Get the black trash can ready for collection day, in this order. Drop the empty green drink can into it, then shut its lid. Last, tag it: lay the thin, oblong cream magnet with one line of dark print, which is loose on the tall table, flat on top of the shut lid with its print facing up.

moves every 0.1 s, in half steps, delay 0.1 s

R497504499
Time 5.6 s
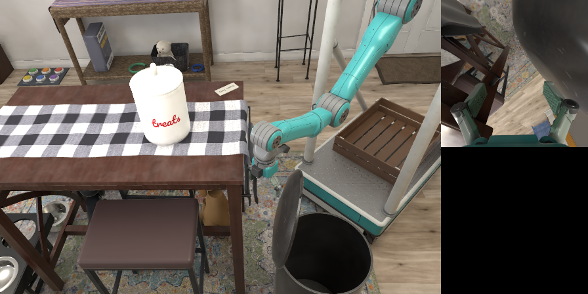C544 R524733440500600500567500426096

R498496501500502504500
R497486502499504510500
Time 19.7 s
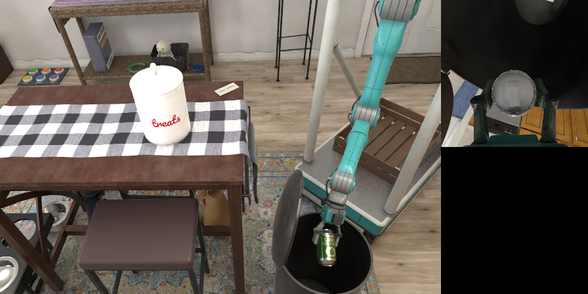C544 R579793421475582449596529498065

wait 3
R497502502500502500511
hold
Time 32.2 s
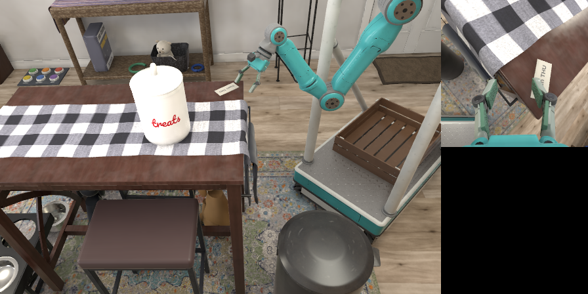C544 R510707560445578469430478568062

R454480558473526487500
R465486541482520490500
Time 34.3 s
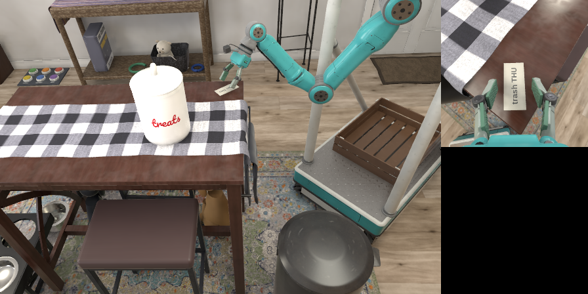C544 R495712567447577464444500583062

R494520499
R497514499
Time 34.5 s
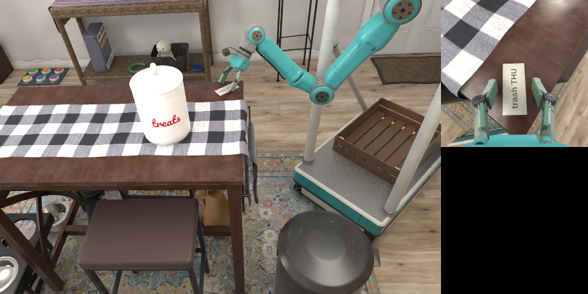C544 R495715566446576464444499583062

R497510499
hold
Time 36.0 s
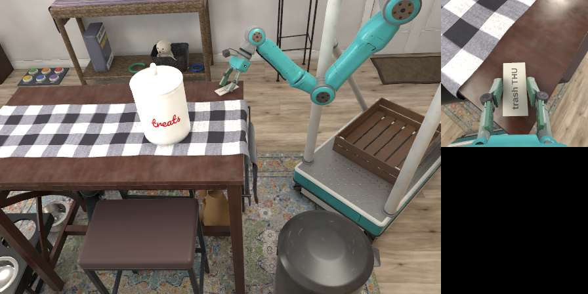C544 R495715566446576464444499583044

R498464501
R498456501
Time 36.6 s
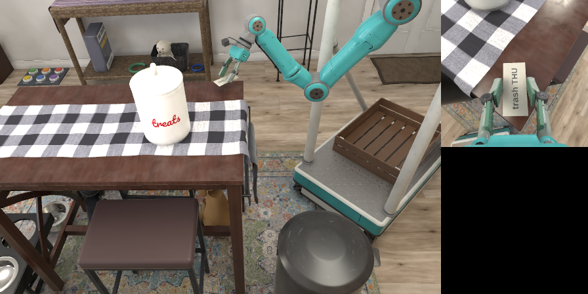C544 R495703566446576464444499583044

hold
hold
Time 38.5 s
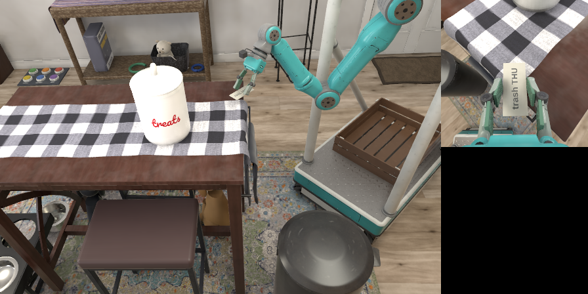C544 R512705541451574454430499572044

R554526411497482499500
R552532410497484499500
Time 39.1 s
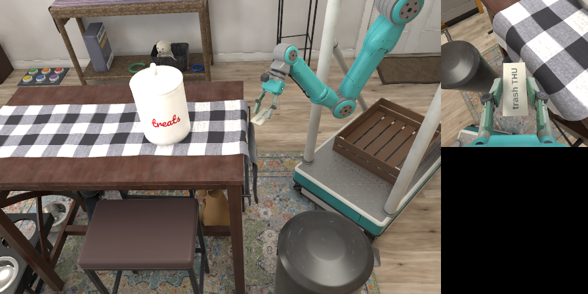C544 R531715510461573445418499557044

R541552415501488497500
R539554416501490497500
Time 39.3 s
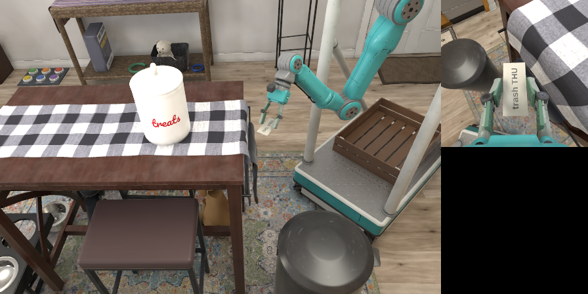C544 R535719503463574444416499554044

R539554416502490499500
R539556416502490499500
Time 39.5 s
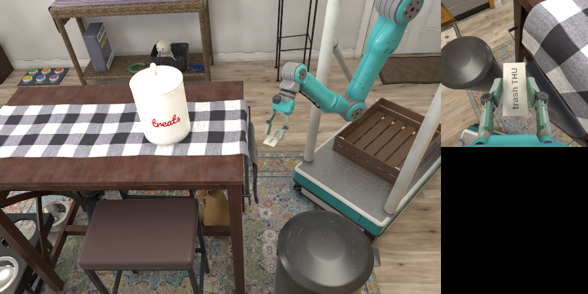C544 R539724493466575443414500551044

R537556417501490497500
R537556417501490497500
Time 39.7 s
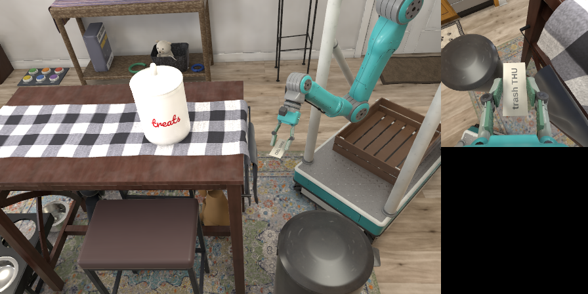C544 R545732481469576442412500547044

R538556419500490500500
R540556418500490500500
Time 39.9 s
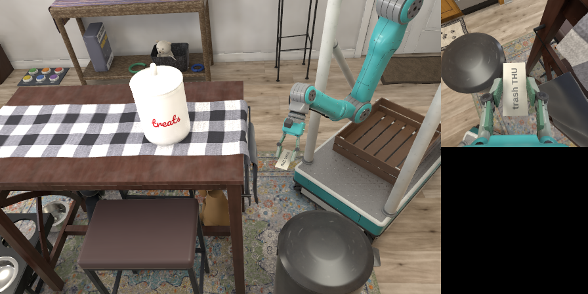C544 R549738472472576442410500544044

R539556416500492500500
R537556417499492498500
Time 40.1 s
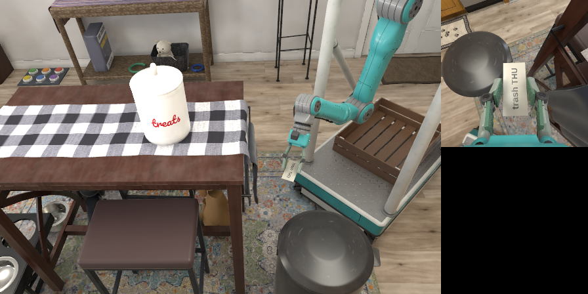C544 R554743463474576441409500540044

R537556417499492498500
R539554416500492500500
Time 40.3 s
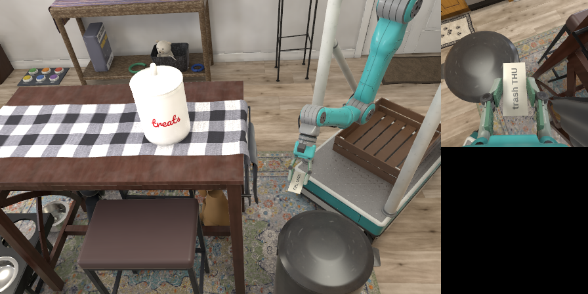C544 R558749454476576440407500538044

R539554416500492500500
R538554419500492500500
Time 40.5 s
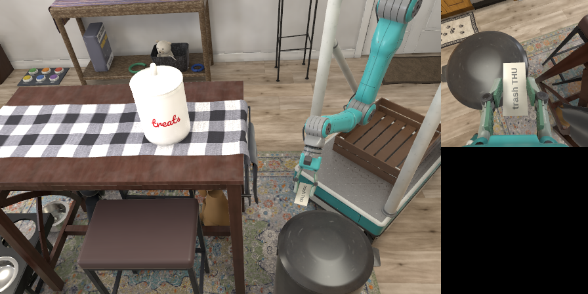C544 R562753447477577440407500536044

R538556419500494500500
R538554419497494499500
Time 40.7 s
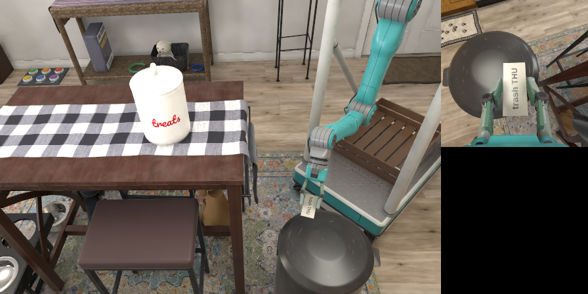C544 R566759438479577440406499533044

R536552422497494499500
R532550432500494500500
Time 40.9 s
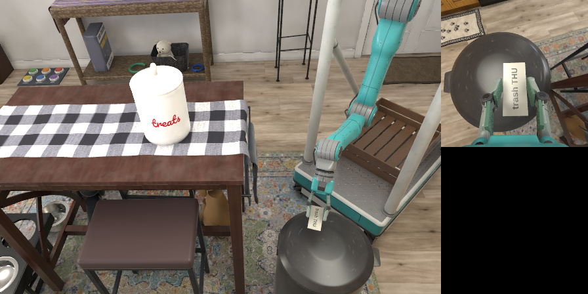C544 R572766427480577439405500530044

R527546442500496500500
R517546463
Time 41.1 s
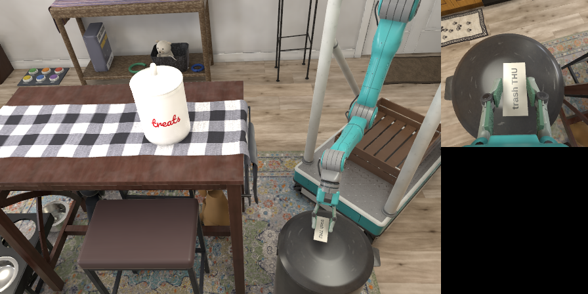C544 R575770421481577439404499529044

R508544479
R501538490
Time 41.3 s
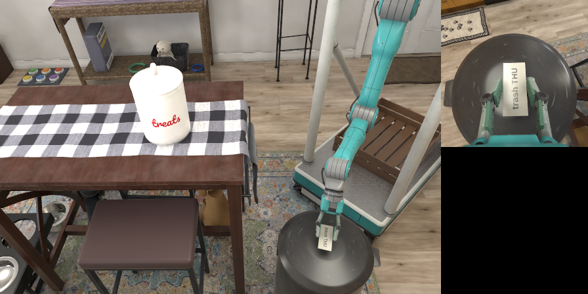C544 R577776416482577439404499528044

R498532497
R497524502500498500500
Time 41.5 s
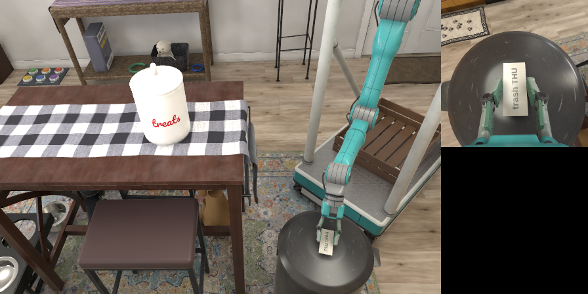C544 R578780415482577438404500528044

R497514502
hold
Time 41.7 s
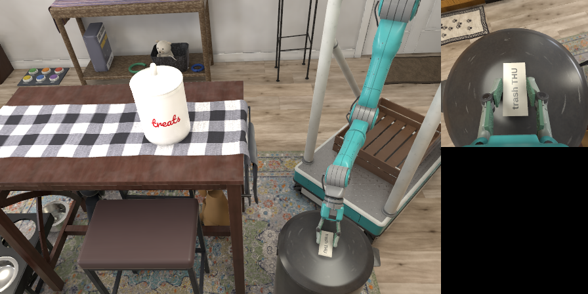C544 R578781415482576438404499527044

hold
R497508499500500500522
hold
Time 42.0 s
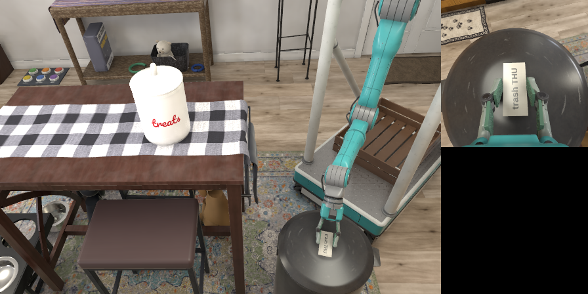C544 R578781415482576438404499527044

R498508501
hold
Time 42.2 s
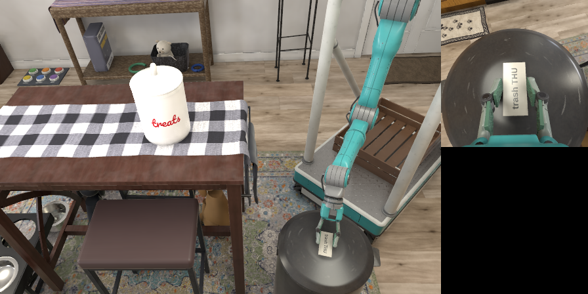C544 R578782415482576438404499527054

hold
hold
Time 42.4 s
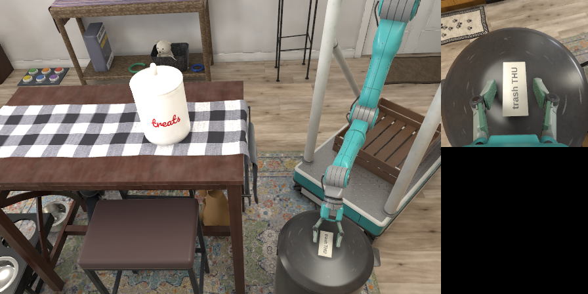C544 R578782415482576438404499527066

R497498499
R497494499
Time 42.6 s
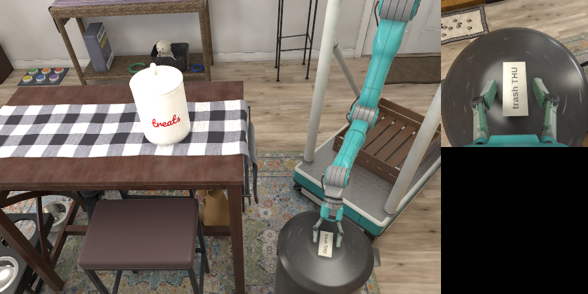C544 R578782415482576438404499527066

R498482501
R499468506
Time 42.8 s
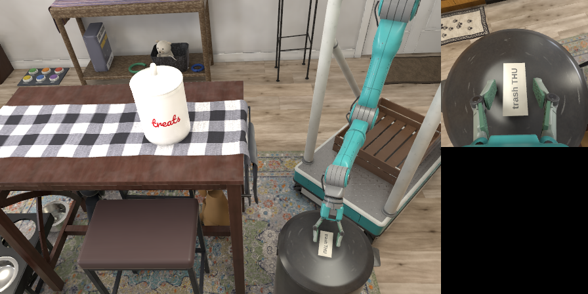C544 R578781415482576438404499527066

R500454512
R502442518
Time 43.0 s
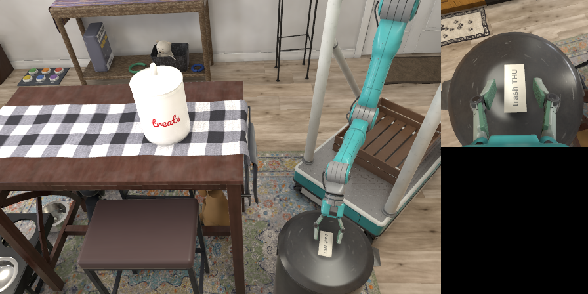C544 R578775417482576438404499527066

R504434521
R505432523
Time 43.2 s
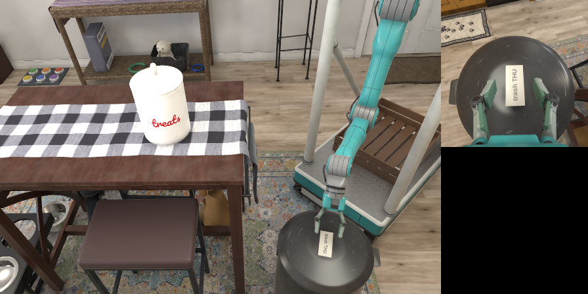C544 R578769418482576438404499527066

R505432523
R504434521
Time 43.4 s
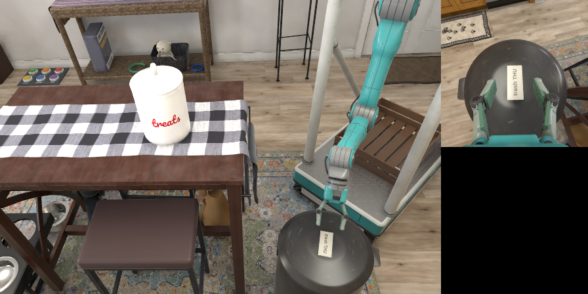C544 R579761421482576438404499527066

R502446518
R501464513
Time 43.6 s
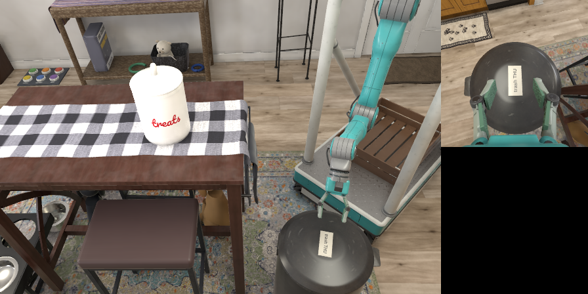C544 R580753423482576438404499527066

R500480507
hold
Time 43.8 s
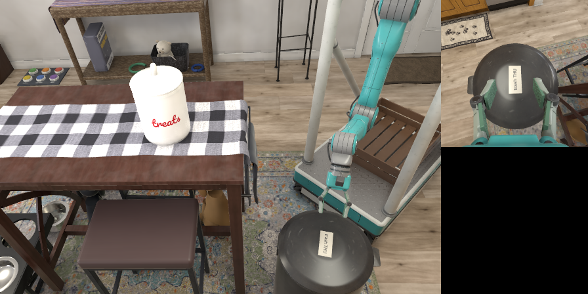C544 R580750424482576438404499527066

hold
hold
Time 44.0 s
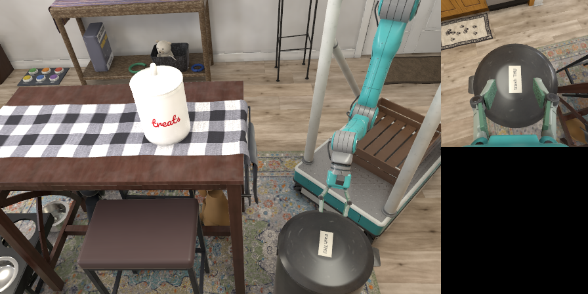C544 R580749424482576438404499527066

hold
hold
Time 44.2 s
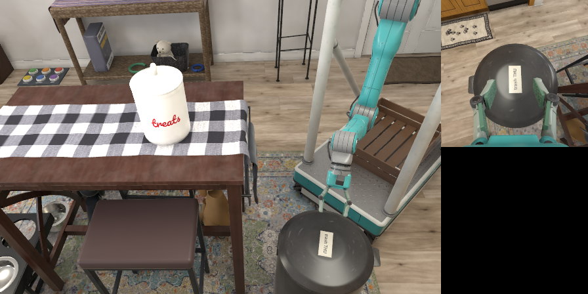C544 R580749424482576438404499527066

hold
hold
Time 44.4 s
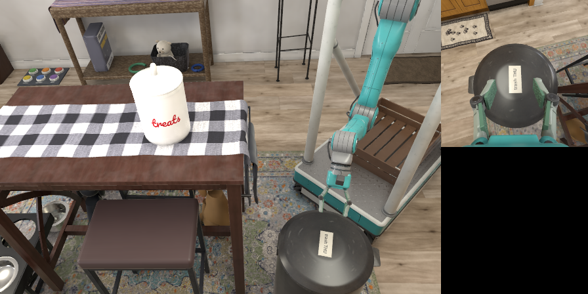C544 R580749424482576438404499527066

hold
hold
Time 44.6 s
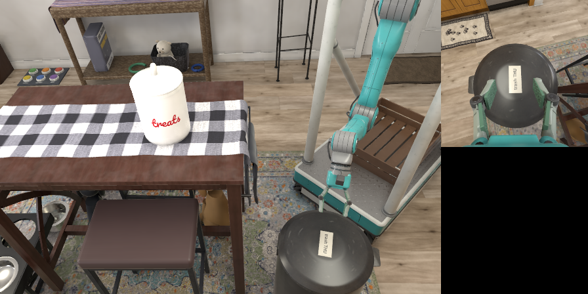C544 R580749424482576438404499527066

hold
hold
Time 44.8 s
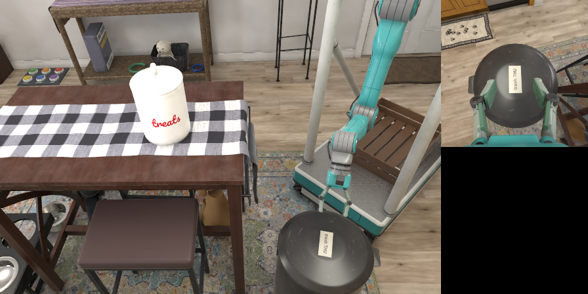C544 R580749424482576438404499527066

hold
hold
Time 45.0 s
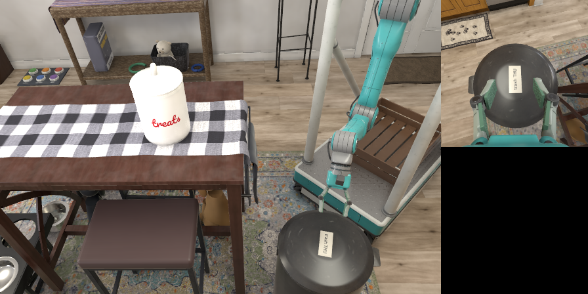C544 R580749424482576438404499527066

hold
hold
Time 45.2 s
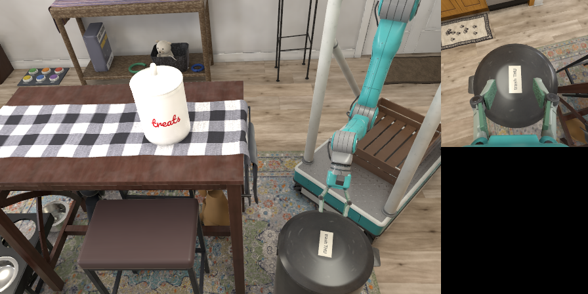C544 R580749424482576438404499527066

done
